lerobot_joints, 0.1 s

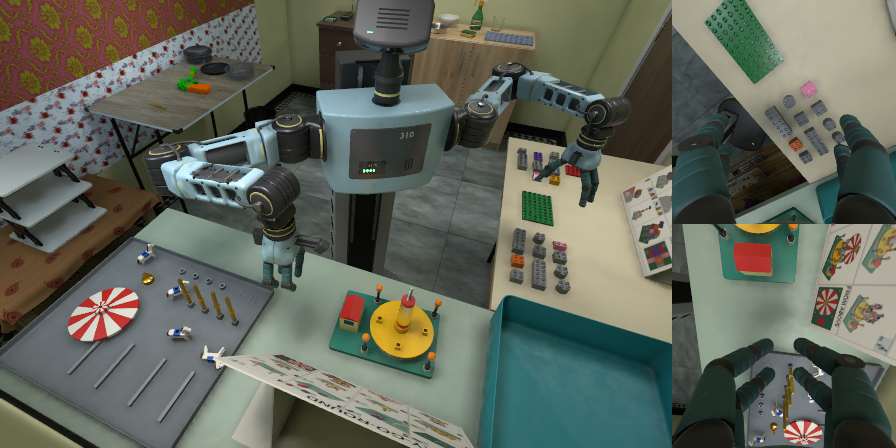R joints 89 75 -73 126 99 -102 75, 375 -277 993, 1 1 -100, 92 -39 1, 20, tips 18 -18 131, 19 18 131, -19 18 131, -19 -18 131. L joints 85 141 -75 131 -79 96 13, 169 505 977, 0 -1 -100, 92 39 0, 112, tips 19 66 131, 19 -66 131, -19 -66 131, -19 66 131. Torso joints 647. Base. Camera 838 -254 1575, -72 12 -69, 16 99 1
{"right_j1.pos": 89.0, "right_j2.pos": 74.8, "right_j3.pos": -73.4, "right_j4.pos": 125.8, "right_j5.pos": 98.9, "right_j6.pos": -102.3, "right_j7.pos": 74.9, "right_grip.pos": 18, "right_thumb_x.pos": 18.1, "right_thumb_y.pos": -18.4, "right_thumb_z.pos": 131.5, "right_index_x.pos": 18.6, "right_index_y.pos": 17.8, "right_index_z.pos": 131.5, "right_middle_x.pos": -18.6, "right_middle_y.pos": 18.1, "right_middle_z.pos": 131.3, "right_ring_x.pos": -18.6, "right_ring_y.pos": -18.1, "right_ring_z.pos": 131.4, "left_j1.pos": 84.8, "left_j2.pos": 141.5, "left_j3.pos": -75.3, "left_j4.pos": 130.7, "left_j5.pos": -78.8, "left_j6.pos": 95.8, "left_j7.pos": 13.5, "left_grip.pos": 100, "left_thumb_x.pos": 18.6, "left_thumb_y.pos": 66.0, "left_thumb_z.pos": 131.1, "left_index_x.pos": 18.6, "left_index_y.pos": -66.1, "left_index_z.pos": 131.0, "left_middle_x.pos": -18.6, "left_middle_y.pos": -66.1, "left_middle_z.pos": 131.0, "left_ring_x.pos": -18.6, "left_ring_y.pos": 66.1, "left_ring_z.pos": 131.0, "t1.pos": 647.4, "forward.pos": 0.0, "left.pos": 0.0, "turn_left.pos": 0.0}

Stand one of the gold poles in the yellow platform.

{"right_j1.pos": 87.3, "right_j2.pos": 88.5, "right_j3.pos": -75.2, "right_j4.pos": 126.8, "right_j5.pos": 96.9, "right_j6.pos": -99.6, "right_j7.pos": 66.8, "right_grip.pos": 18, "right_thumb_x.pos": 18.1, "right_thumb_y.pos": -18.3, "right_thumb_z.pos": 131.5, "right_index_x.pos": 18.6, "right_index_y.pos": 17.7, "right_index_z.pos": 131.5, "right_middle_x.pos": -18.6, "right_middle_y.pos": 18.0, "right_middle_z.pos": 131.4, "right_ring_x.pos": -18.6, "right_ring_y.pos": -18.5, "right_ring_z.pos": 131.4, "left_j1.pos": 84.8, "left_j2.pos": 141.5, "left_j3.pos": -75.3, "left_j4.pos": 130.8, "left_j5.pos": -78.9, "left_j6.pos": 95.7, "left_j7.pos": 13.5, "left_grip.pos": 100, "left_thumb_x.pos": 18.6, "left_thumb_y.pos": 66.1, "left_thumb_z.pos": 131.0, "left_index_x.pos": 18.6, "left_index_y.pos": -66.1, "left_index_z.pos": 131.0, "left_middle_x.pos": -18.6, "left_middle_y.pos": -66.1, "left_middle_z.pos": 131.0, "left_ring_x.pos": -18.6, "left_ring_y.pos": 66.1, "left_ring_z.pos": 131.0, "t1.pos": 647.7, "forward.pos": -0.1, "left.pos": -0.2, "turn_left.pos": 0.0}
